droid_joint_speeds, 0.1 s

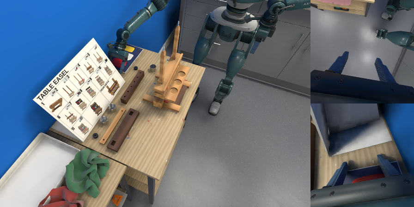R joints 43 38 -32 39 67 -39 -27, 644 -478 20, 64 5 -76, 8 -100 0, 77. L joints 128 50 -125 130 106 -72 -19, 339 191 265, 1 0 -100, -100 -1 -1, 70. Torso joints 422. Base. Camera 1285 167 921, -50 -28 -82, -50 86 1

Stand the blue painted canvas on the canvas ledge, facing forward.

[-0.26, 0.19, 0.01, 0.44, -0.09, -0.01, 0.30, 0.30, 0.00, 0.00, 0.00, 0.00, 0.00, 0.00, 0.00, 0.37, 0.000, 0.000, 0.000, 0.00]
